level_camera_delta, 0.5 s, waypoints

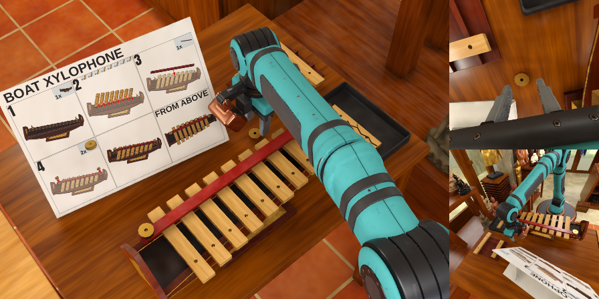R 14 1080 813, 0 100 -1, 61 0 -80, 42. Camera 1140, -4 82 57, 100 5 0

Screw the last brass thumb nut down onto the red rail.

R497546502501500500500
